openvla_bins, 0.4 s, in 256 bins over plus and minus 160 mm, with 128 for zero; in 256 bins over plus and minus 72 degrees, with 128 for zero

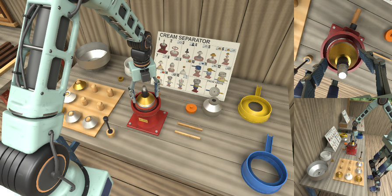R -7 -10 894, 6 68 73, 96 -25 15, 92. Base. Camera 815, -7 -68 -73

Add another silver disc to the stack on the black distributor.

117 94 90 128 128 128 170 128 128 128
